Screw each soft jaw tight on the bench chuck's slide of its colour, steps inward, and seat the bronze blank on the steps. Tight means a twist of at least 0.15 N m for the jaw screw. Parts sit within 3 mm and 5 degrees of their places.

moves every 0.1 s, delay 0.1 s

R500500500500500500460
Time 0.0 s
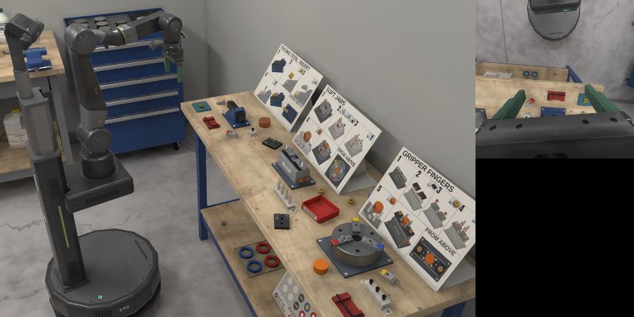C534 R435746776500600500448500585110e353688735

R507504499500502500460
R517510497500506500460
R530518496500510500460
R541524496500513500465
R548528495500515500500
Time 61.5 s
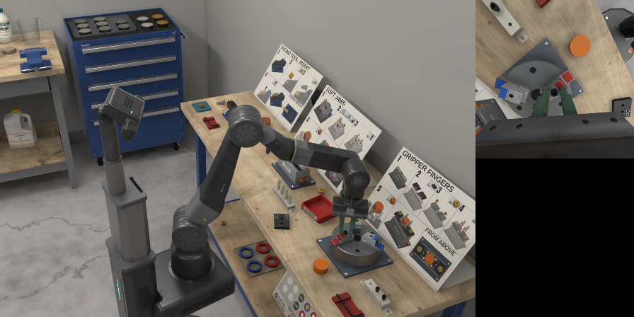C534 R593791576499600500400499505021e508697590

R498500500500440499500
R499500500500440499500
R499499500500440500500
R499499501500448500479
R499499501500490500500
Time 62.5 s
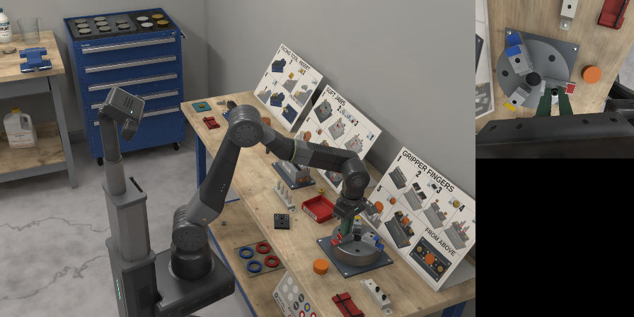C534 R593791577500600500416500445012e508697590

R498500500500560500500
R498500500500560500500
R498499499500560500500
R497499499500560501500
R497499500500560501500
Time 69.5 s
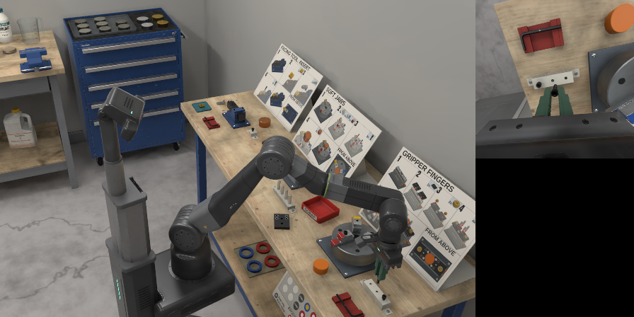C534 R611793534500600500463500593012e530712571

R495469536500444500500
R494478542500444500500
R494487546500445500500
R494494547500445501500
R495498548501444501500
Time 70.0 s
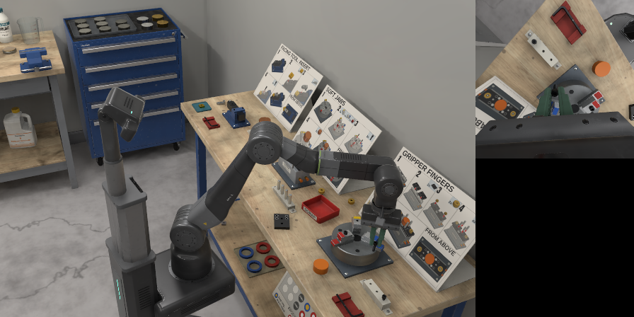C534 R609779553500600499401500516012e522705581

R495500549501444500500
R495499549501445500500
R494499549500445500500
R493501547500447500500
R493503543501451500500
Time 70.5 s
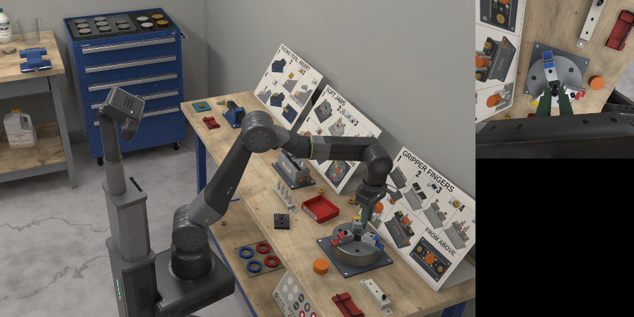C534 R608779580499600499437499423012e517702591

R495507530501462500500
R496512516501474500500
R498509506501487500500
hold
R499499500500499499500
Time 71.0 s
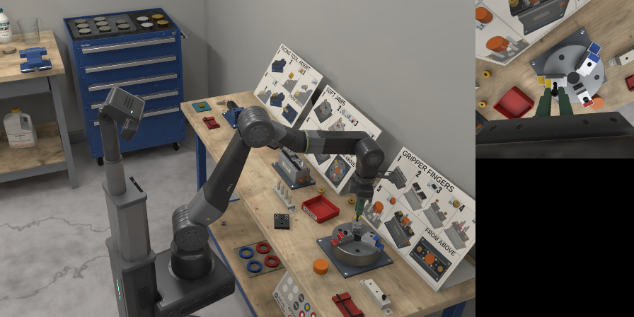C534 R606783593499600500493500400012e516702596

hold
hold
R500502500
R501505500
hold
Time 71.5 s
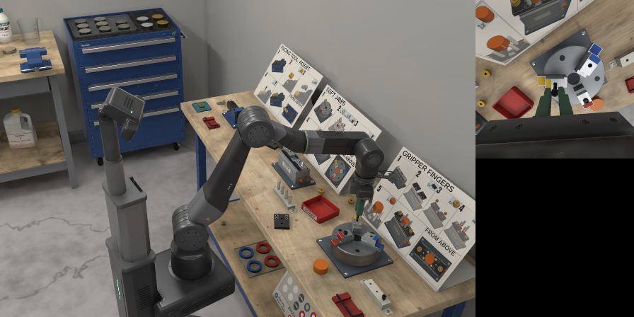C534 R606784593500600500494500400012e516702596

hold
hold
R499504501
R499510501
R498511500
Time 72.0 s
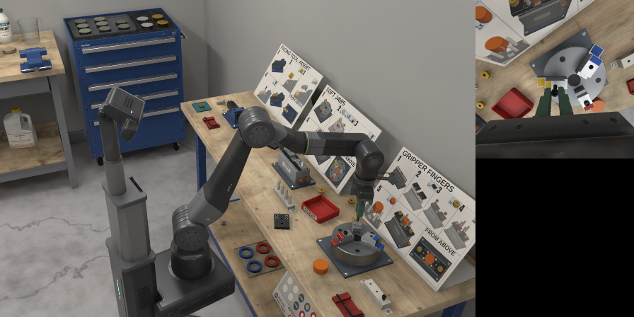C534 R607785593500600500494500400012e517702596

R498509499
R498507500
R498506500500505500500
R498503501500525500500
R498501501500547500500
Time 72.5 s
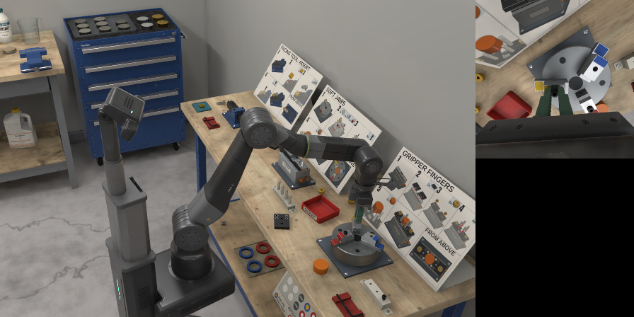C534 R606791593500600500491500400012e518703596

R498501501500558500500
R498501501500561500500
R498500502500561500500
R498500502500560500500
R499500502500560500500
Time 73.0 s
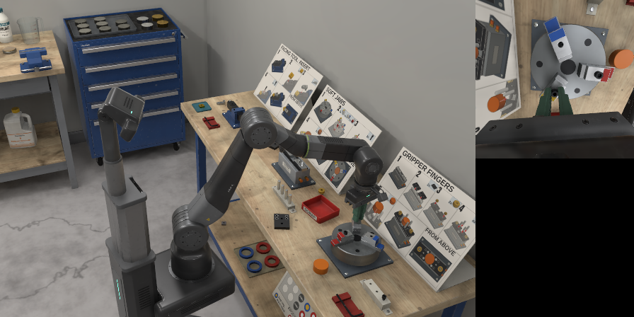C534 R606791593500600500411500455012e518703596

R499501502500561500500
R499500502500561500500
R499500502500561500500
R500500502500561499500
R500500501500560499500
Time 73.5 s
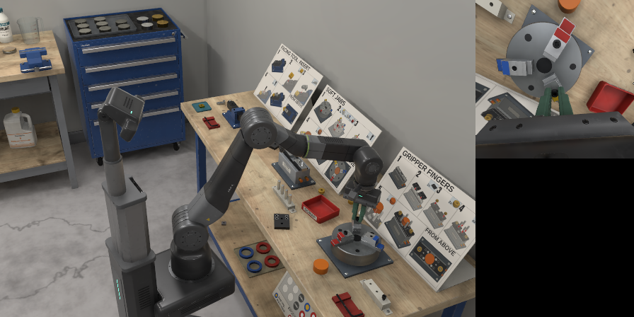C534 R606791593499600499414500551012e518703596

R500500501501560499500
R501500501500561499500
R501500501500561499500
R501500501500561499500
R501500501500561499500
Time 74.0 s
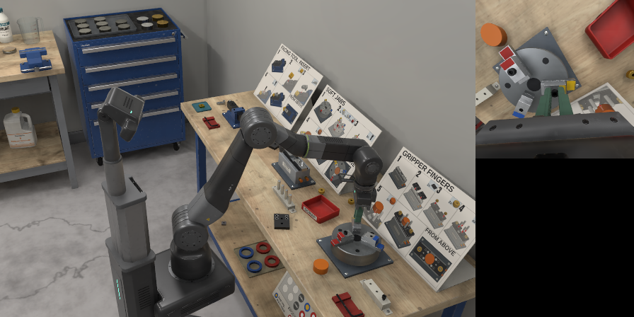C534 R605791593499600500520501598012e518703596

R501500500500561499500
R500501500500560499500
R500501500500560499500
R500501500500561499500
R499501499500561500500
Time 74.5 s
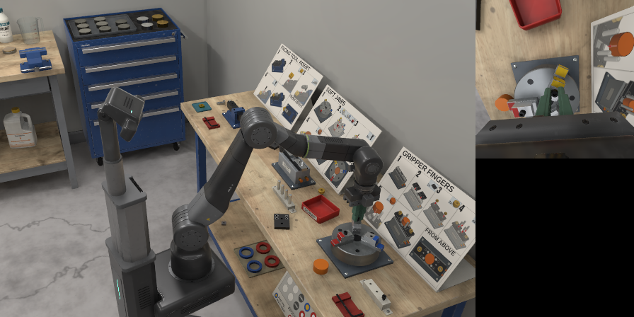C534 R606791594500600500597500524012e518703596

R499501500500561500500
R499501500499561500500
R499501500499561500500
R498501499500557500514
R498500500500536500509
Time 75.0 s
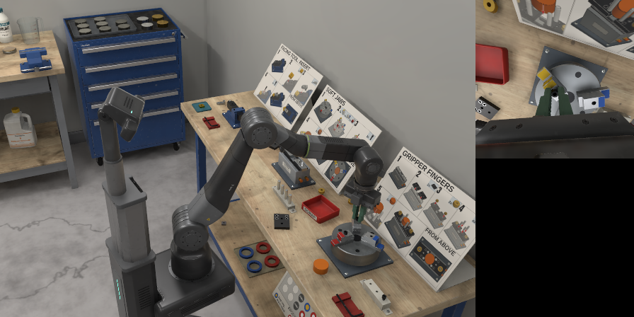C534 R606791593500600500563500423012e518703596

hold
R498500500
hold
hold
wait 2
R498498499500476499500
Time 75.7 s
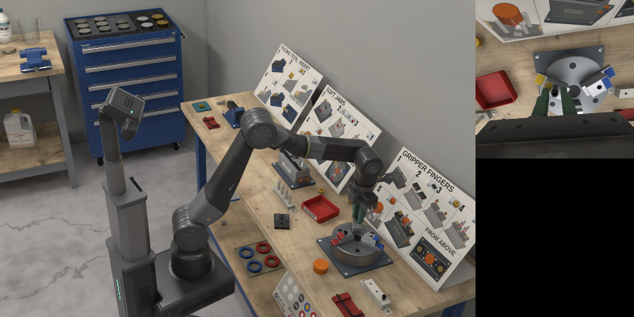C534 R606791593499600500536500407021e518703596

R497497498500451499500
R497498499500441500500
R499499500500440500500
R500500500500439500500
R499499500500440500500
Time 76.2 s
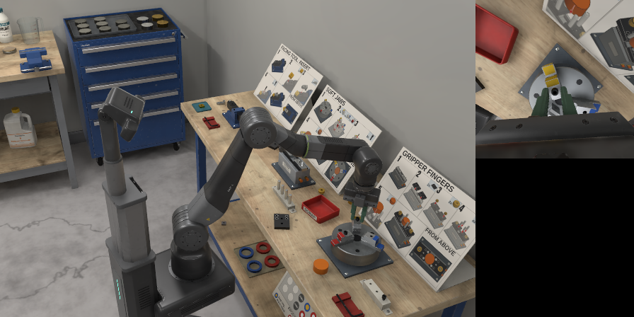C534 R606791593500600500596500472021e518703596

R498499500500440500500
R498499500500440500500
R499499500500440500500
R499499500500440500500
R499499500500440500500
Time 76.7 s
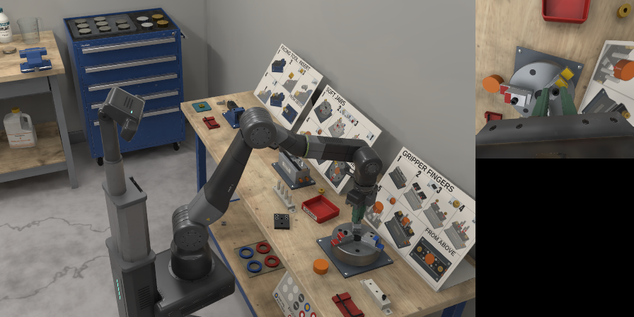C534 R606791593500600500574500567021e518703596

R498499500500440500500
R498499501500440500500
R499499501500440500500
R499499500500440500500
R499500500500440500500
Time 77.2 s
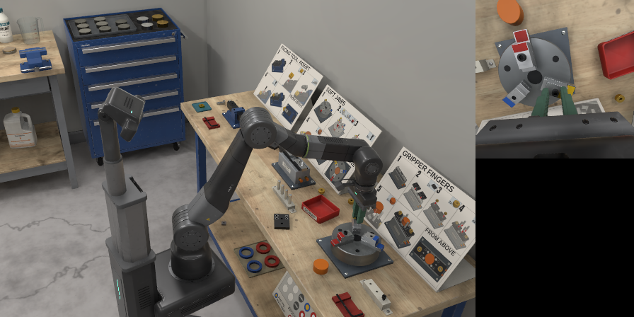C534 R606791593500600500461500592021e518703596

R499499500500440500500
R499499500500440500500
R498499500500440500500
R498499500500440499500
R499499500500440499500
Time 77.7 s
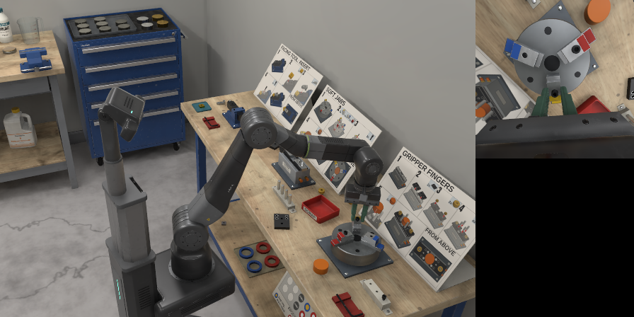C534 R606791593499600500400499505021e518703596

R499499501500440500500
R499500501500440500500
R498500500500440500500
R498499499500440500500
R499498500500448500479
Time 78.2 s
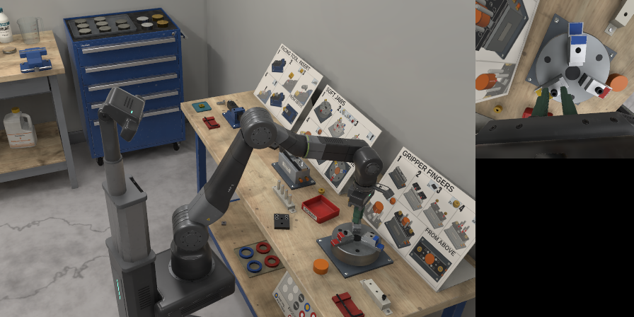C534 R606791593500600500443500418021e518703596

R499498501500489500500
R499499501500534500500
R499499500500556499500
R499499499500560499500
R498499499500560500500
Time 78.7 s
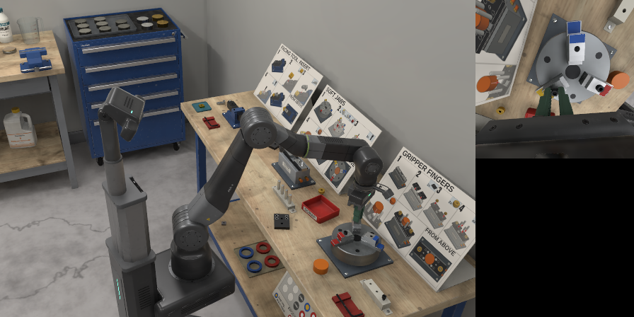C534 R606791593500600500431500428012e518703596

R498499499500560500500
R498500499499560500500
R498500499499560501500
R498500499500560501500
R498500499500561500500
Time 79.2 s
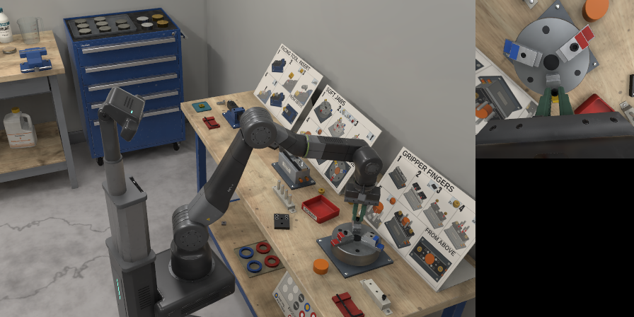C534 R606791593500600500405500531012e518703596

R498500499500561500500
R498500499500560500500
R498500499500560501500
R498500499500560501500
R498500499499560500500
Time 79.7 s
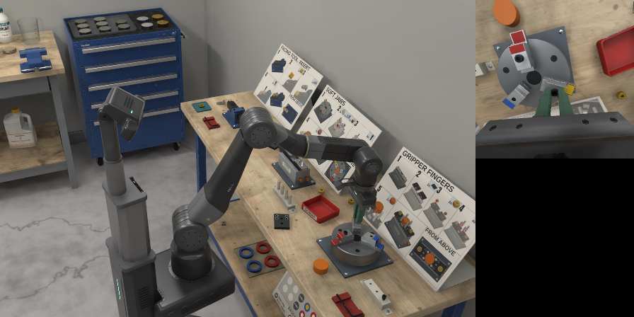C534 R606791593500600501488499599012e518703596

R498500499499560500500
R498500499500560500500
R499499499500560500500
R499499499500560501500
R498499499500560500500
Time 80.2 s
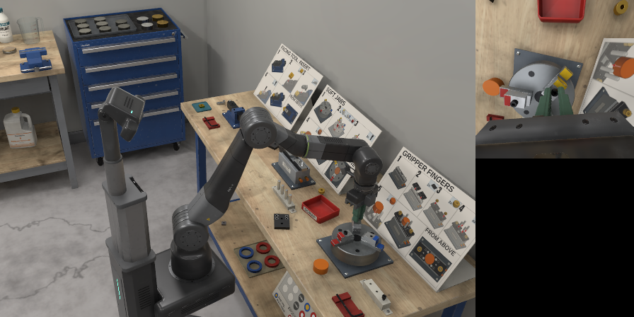C534 R606791593500600500584500554012e518703596

R498500499500560500500
R498500499499560500500
R498500499499560500500
R498500499500560500500
R498500499500560500500
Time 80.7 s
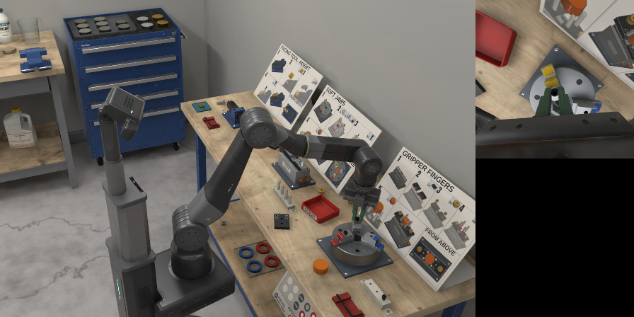C534 R606791593500600500585500448012e518703596

R498500499499552500515
R498499499499511500509
R498499499500466500500
R498499499500443500500
R499500500500439500500
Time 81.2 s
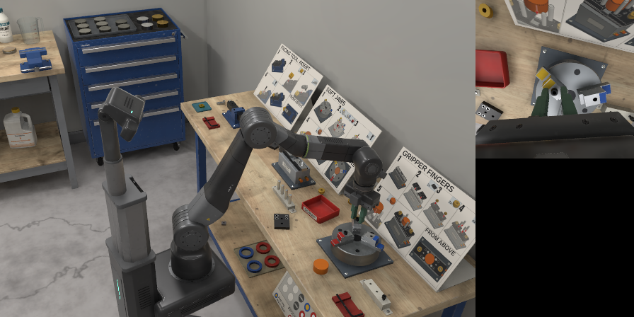C534 R606791593500600500574500433021e518703596

R499500501500440500500
R499499501500440500500
R499499500500440500500
R499499500500440500500
R499499500500440500500
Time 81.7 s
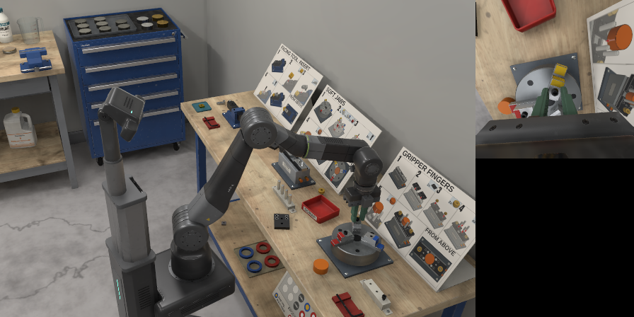C534 R606791593500600500592500538021e518703596

R499499500500440500500
R498499500500440500500
R498499500500440500500
R499499500500440500500
R499499500500440500500
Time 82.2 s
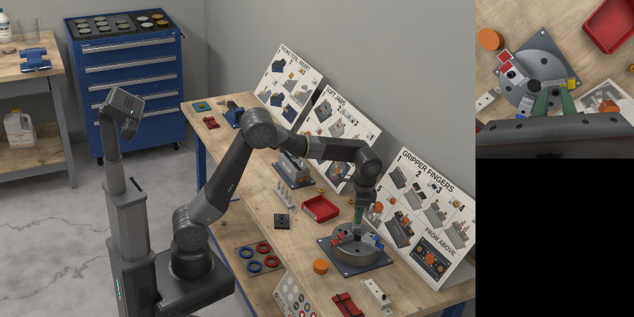C534 R606791593499600500505500600021e518703596

R499499500500440500500
R498499500500440500500
R499499501500440500500
R499499501500440500500
R499499500500440500500
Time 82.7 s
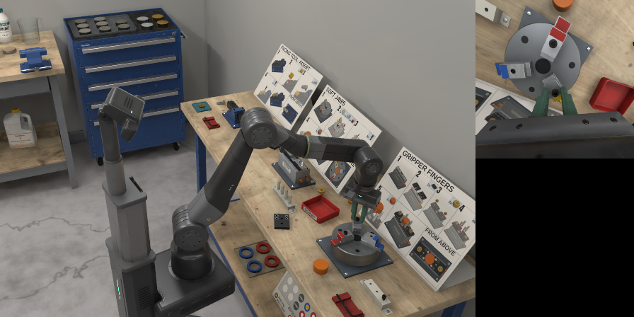C534 R606791593499600500418500558021e518703596

R498499500501440500500
R498499500501440500500
R499499500500440499500
R499499500500440499500
R498499500500440500500
